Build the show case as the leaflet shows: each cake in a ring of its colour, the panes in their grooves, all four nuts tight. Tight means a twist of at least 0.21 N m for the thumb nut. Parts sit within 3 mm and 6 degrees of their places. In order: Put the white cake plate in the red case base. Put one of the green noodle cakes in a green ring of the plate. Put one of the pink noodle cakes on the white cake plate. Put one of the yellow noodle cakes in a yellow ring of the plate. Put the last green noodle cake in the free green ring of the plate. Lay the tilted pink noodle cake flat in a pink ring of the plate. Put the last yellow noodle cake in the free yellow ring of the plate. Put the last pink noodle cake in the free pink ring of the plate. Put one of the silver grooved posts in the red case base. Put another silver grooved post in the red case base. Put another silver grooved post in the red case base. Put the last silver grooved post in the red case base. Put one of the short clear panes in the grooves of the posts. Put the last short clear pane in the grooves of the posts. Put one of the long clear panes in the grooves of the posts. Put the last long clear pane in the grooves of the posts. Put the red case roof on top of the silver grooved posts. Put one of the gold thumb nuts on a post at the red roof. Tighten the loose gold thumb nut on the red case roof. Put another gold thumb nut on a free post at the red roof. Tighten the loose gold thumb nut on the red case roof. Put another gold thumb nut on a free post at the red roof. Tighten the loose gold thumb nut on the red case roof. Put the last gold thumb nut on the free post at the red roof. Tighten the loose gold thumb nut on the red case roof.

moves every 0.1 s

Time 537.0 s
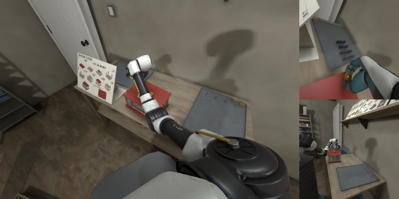C549 R483622407500600500486500599019t515529624i524563626m506563625r490540566l479539559e507608313

Rt503532487i497482493m499483492l501500497
Rr500500497
R500498499500504500500t502527489i497486495m499485494r500500497l501501498
R501498499500512500500t502528488i497486495m500484493l500500498
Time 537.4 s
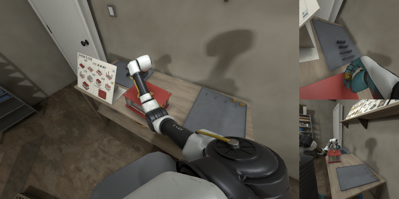C549 R483623407500600500488500599014t516532624i524559625m505562625r490540562l479540556e506608313

R501498498500518500500t503530487r500500497l500500498
R501498498500520499500i497485494m501483492r500500497l500500498
R501498499500519499500m501482491l500501498
R502498499500520499500
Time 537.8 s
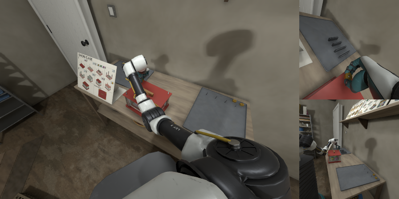C549 R483622407500600500510500599013t514533623i524558625m506562626r490540559l479540554e502606312

R502498498500516500500t506531487i496484494m499480491r500501498l500501498
R502498498
hold
Rt508531487m499479490r499501499l500501499
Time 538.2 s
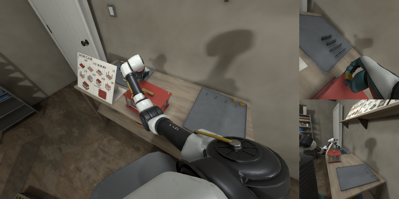C549 R483622407499600500527500596013t512533623i524558625m506563626r490541557l479541551e501605312

hold
R503498498t508529488i497485494m501481491r499502499
R503494498t507521493i498488496m504485494
R503491498t507517495i498491497m504487495
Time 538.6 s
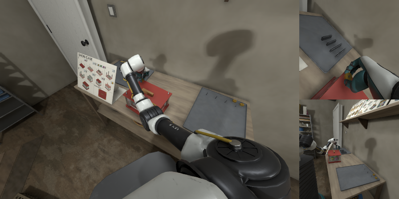C549 R483622407500600500527500596014t513532624i524559626m504563626r490542556l478542551e501604312

R502488498t505514496i497491497m501488495
R501485498t504512497i497492497m500489495
R500482498t502511497m500490496
R500480498t501508498i498493498m500493497
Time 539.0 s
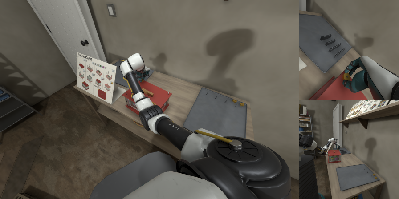C549 R483620406500600499527501596018t517529625i525562627m506563627r489543556l478542551e500603312

R499484497t500503499i499498499m500498499
Rt498488502i501514502m500512502r500499502l500499501
Rt498484502i501518501m500517502r500498506l501498505
Rt498488501i500513500m500512500r500499505l500499504
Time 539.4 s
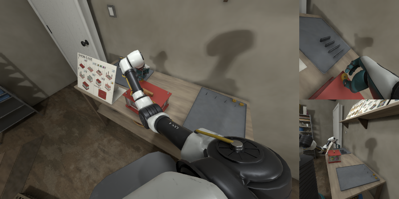C549 R483616407500600500527500596025t516527625i524567626m506567626r490542558l478541552e499602314

Rr500499503l501498504
Rr501498504l501498503
Ri499500500
Ri500499500l500500502
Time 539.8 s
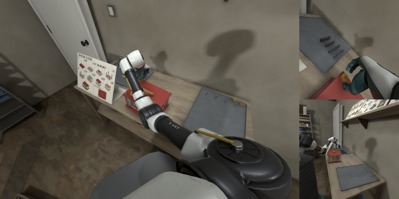C549 R483616407500600500527500596037t515521625i524573626m506573625r490539563l479538557e499602314

Rt500501500i500499500r500500502
Rl500500501
Rl500500501
Rr499501501l500500501
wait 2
R499504499
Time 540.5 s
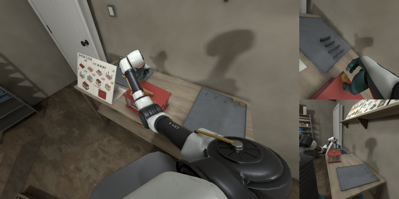C549 R483616407500600500527500596036t515522625i524572626m506573625r490540566l479539559e499602314

R499510499
R499513499
R500511499
R500506499
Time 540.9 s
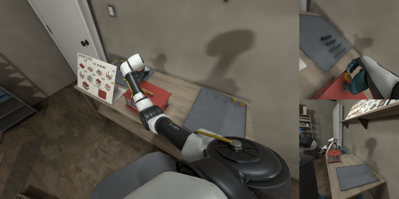C549 R483622407500600500527500596036t515522625i524572626m506573625r490540566l479539559e500604313

hold
hold
R499498498500499500500m500499500
R499498498501496500500t500497500i500503500m500503500
R500498499501487500500
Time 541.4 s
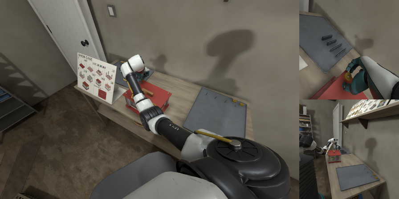C549 R483622407500600501523500597038t515520625i524574626m506574625r490540566l479539559e500605313

R500498499500478500500t500501500i500499500m500499500
R501498498500474500500
R500498498500475500500
R499498498500483500500
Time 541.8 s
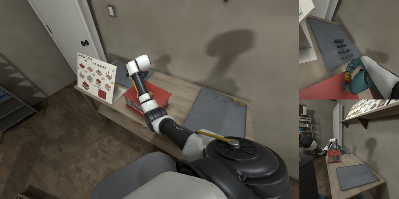C549 R483622407500600500489500599035t515522625i524572626m506572625r490540566l479539559e505607313

hold
hold
hold
Rt500506500i500494500m500495500
R500499499500502501500
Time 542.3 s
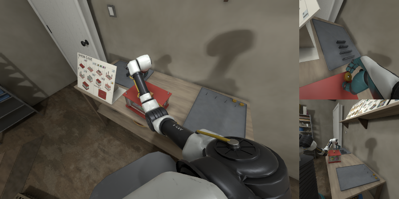C549 R483622407500600500486500599034t515522625i524572626m506572625r490540566l479539559e506608313

R500499499501508501500t500506500i500494500m500495500
R499499498501515500500t500506500i500494500m500495500
R499498498500518499500t500501500i500494500m500495500
R499499499500520499500t500502499i500498499m500499499
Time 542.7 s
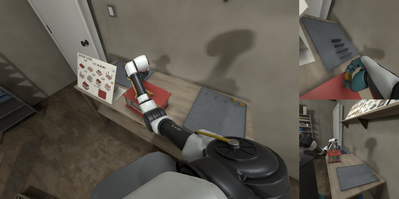C549 R483622407499600501500499600021t515529625i524564626m506566626r490540566l479539559e503607312

R500499499500520500500t501513496i499493498m500493497r500500499l500501499
R501499498500518500500t502526491i498488496m499487495r500500497l501501498
R501498498500511500500t504534485i497483494m499483493l501500497
Rt503526490i497487495m499488495r500500497l501501497
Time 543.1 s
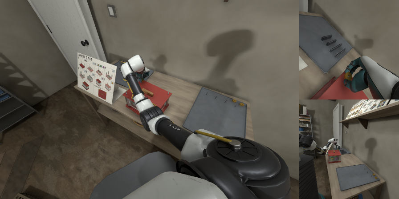C549 R483622407499600501526499597016t515532624i525561625m506564625r490540564l479540558e500605312

Rm500487494r500500497
Rt504530488i497485495m499485494l500500498
Rt505533485i497483493m499483492r500500497l500500498
R500498499500504499500l500500498
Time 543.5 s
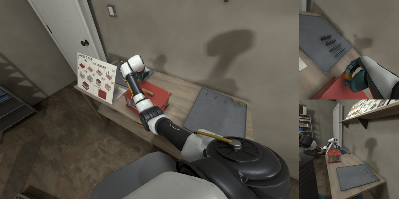C549 R483622407499600501527500596017t514531624i525562625m505565625r490540561l479540555e500605312

R501498499500511499500m500483492r500501497l500501498
R501498499500516499500r500501497l500501498
R501498499500517499500
R501498498500513500500t508534485i496484494r500501498l500501498
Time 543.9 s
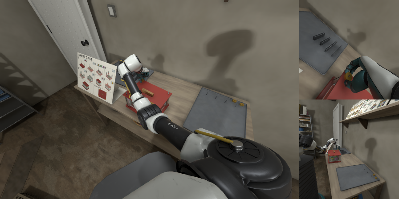C549 R483622407501600500544499590017t511531624i525561625m506565625r490541557l478541552e498602313

R502498498500508500500
Rt512534485m499481492r500501499
hold
hold
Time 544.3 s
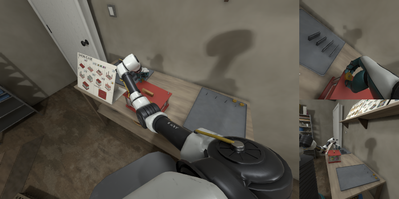C549 R483622407500600501550499587017t511531624i525561625m505566625r490542556l478542551e497601313

R502498498499507500500
R502498498499513500500
R502498498499517500500t513534485i495483494r500501499
R502498498500517500500
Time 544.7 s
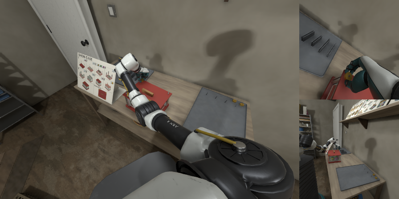C549 R483622407500600500562500579017t511531624i525561625m505566625r490542556l478542551e496597315

R502498498500512500500
hold
hold
R500498498500500500500
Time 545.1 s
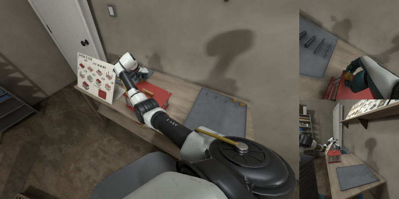C549 R483622407500600500569500572018t512531624i524562626m505565625r490543555l478542551e495595316

hold
Rt514535485i497482493
hold
R500498498500500500500
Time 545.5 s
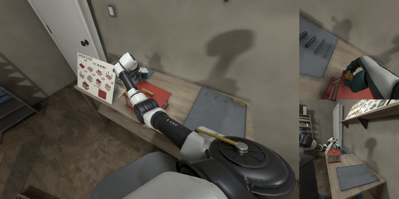C549 R482622407499600501568500573016t520533624i524561625m504566626r490543555l478542551e494595316

R500498498t504531485m501480491
Rt493523488i497486494m501483492
Rt491511494i498486494m500485493
Ri498487495
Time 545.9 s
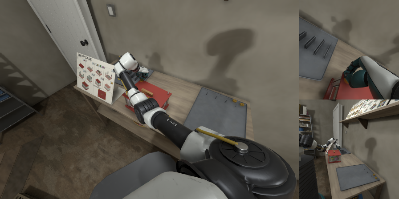C549 R483622407500600501569500573000t528552617i523556624m505560624r490543555l478542551e494595315

Rt494511495m500486494
Rt492502499i498495497m501492496r500499502l500499501
Rt491483505i500507500m501504499r500499504l501499503
Rt489470507i501514501m501511501r500498508l501498508
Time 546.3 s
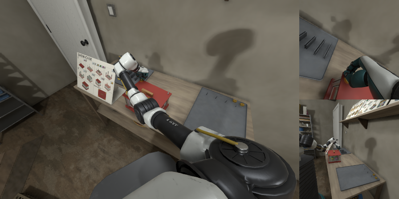C549 R483622407500600501569500573000t528552617i523557624m506561624r490542557l478541552e494595315

Rt489466507i501516502m501512501r500499505l501499505
Rt487462507m501510501
Rt485467503i500505500m500504500r500500502l500500502
R500500499t491490500i500501500
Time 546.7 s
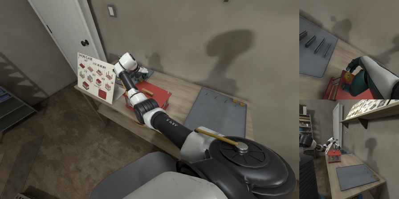C549 R482622407500600500569500573043t516515624i524573625m507573625r490541563l479540557e494595316

R500497500t498504500m500499500r500500502
R501485499499501499500t502510500r500500502l500500501
R505474497t503505500i500499500m500499500
R521476494500501500500t502512498i499494499m500495499r500500499l500500499
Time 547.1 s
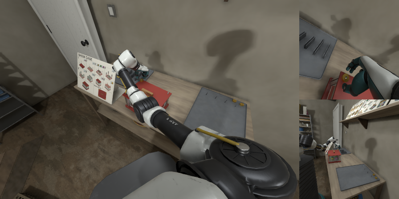C549 R483617407500600500569500572039t515519624i524573625m506572625r490541565l478540559e494593317

R539489492500501500500t501504500i500498500m500499500r500500501l500499500
R552499492499503499500t501511498i500496499m500496499r500500498l501500499
R556503492500504499500t500496501i501504501m500503501r500500501l501500501
R556505491501506499500
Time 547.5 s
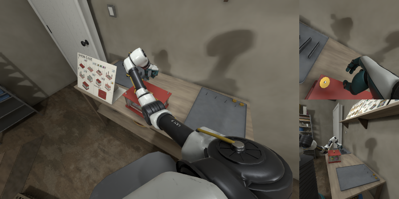C549 R499615405501600499571500570027t516527623i523569625m506569624r490541565l479539558e504602317

R556505489501507498500
R556505488501506498500
R556507487501504498500
R554509488501502498500
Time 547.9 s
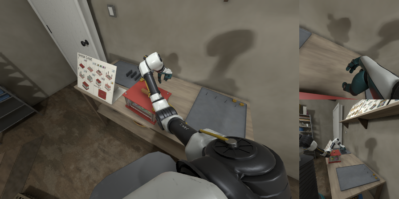C549 R526619400503600501577497564037t515521624i524573626m506572625r490541566l479539559e521611315

R550510490
R539509492500500498500
R527507494
R513504496
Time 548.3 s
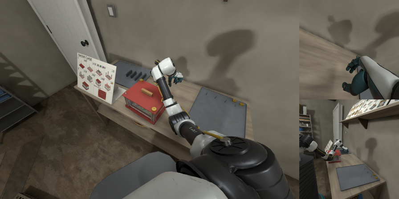C549 R542624397505600501577495563037t515521624i524573626m506572625r490541566l479539559e536616312

R504500498
hold
hold
B499499500
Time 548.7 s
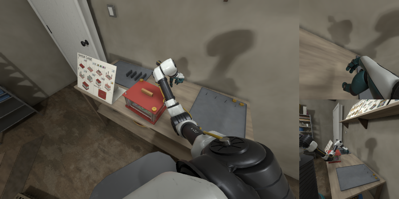C549 R544624397505600501577495563037t515521624i524573626m506572625r490541566l479539559e538616312

B495496501
B489492502
B483488504
B478484505
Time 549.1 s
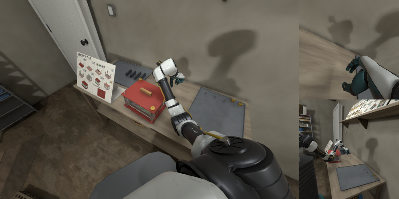C549 R545624396505600501577495563037t515521624i524573626m506572625r490541566l479539559e541616310

B473480506
B469477507
B466475508
B463473508
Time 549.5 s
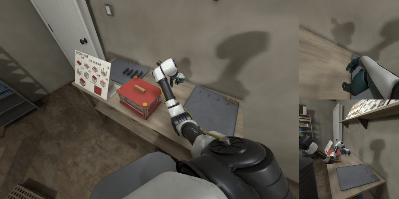C549 R544624397505600501577495563037t515521624i524573626m506572625r490541566l479539559e538616311

B460471509
B459470509
B459470509
B459470509
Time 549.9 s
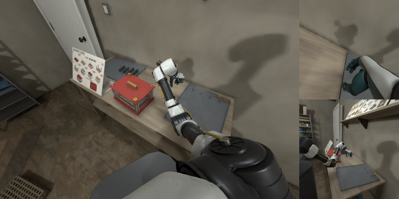C549 R544624397505600501577495563037t515521624i524573626m506572625r490541566l479539559e540616311

B461471509
B463472509
B466475508
B469478507
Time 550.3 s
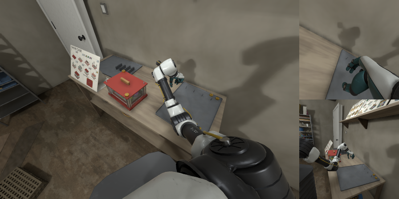C549 R543624397505600501577495563037t515521624i524573626m506572625r490541566l479539559e537616312

B474481506
B478484505
B484488503
B489492502
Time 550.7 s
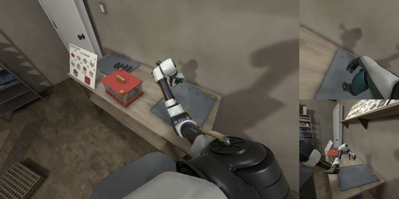C549 R543624397505600502577495563037t515521624i524573626m506572625r490541566l479539559e536616312

hold
hold
hold
hold
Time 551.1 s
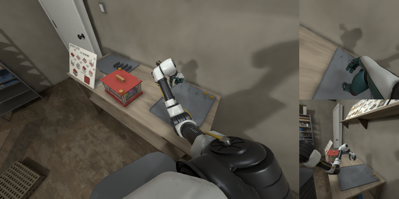C549 R543624397505600501577495563037t515521624i524573626m506572625r490541566l479539559e537616312

hold
hold
hold
hold
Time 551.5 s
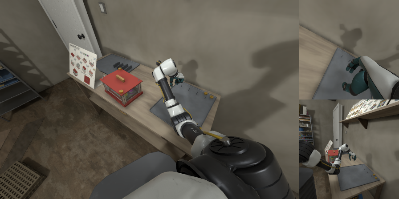C549 R544624397505600501577495563037t515521624i524573626m506572625r490541566l479539559e538616312

hold
R513501499
R529505499
R542508498500502500500
